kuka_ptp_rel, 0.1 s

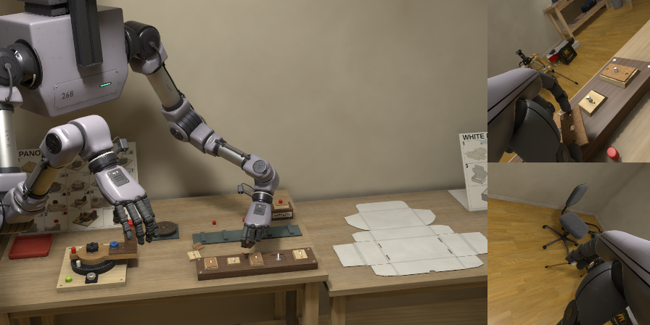R joints 19 17 123 -164 104 -171, 488 -203 1243, 0 0 -100, 100 0 0, 96, tips 15 -12 123, 26 105 124, 5 106 125, -16 106 122, -40 102 103. L joints -5 28 80 76 -68 -81, 353 336 898, -1 -17 -99, -47 87 -14, 26, tips 15 -18 109, 23 -74 110, 5 -45 64, -12 -42 57, -28 -39 52. Torso joints 783. Base. Camera 1451 -934 1879, -61 69 -38, 76 65 -2

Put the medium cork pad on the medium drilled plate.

R: PTP_REL {A1 -0.07, A2 0.04, A3 0.06, A4 0.03, A5 0.01, A6 0.04}
L: PTP_REL {A1 2.15, A2 -0.08, A3 -2.35, A4 -1.82, A5 1.97, A6 2.92}
L: GRIP(10.9)
